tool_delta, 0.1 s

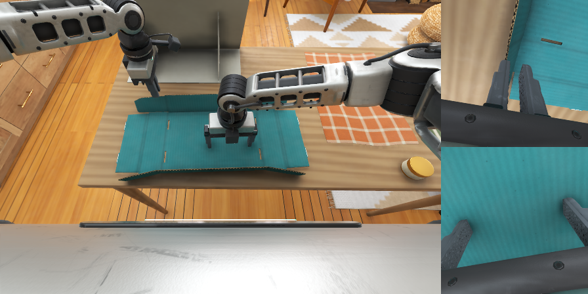R 27 509 274, 0 100 0, 100 0 4, 110. L -193 430 408, 0 100 -2, 3 -2 -100, 13. Base. Head 0 63. Camera 523, 0 89 46, 100 0 0

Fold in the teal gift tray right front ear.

R499501519500499500501 L473480504500500500487 B500500500 E501500
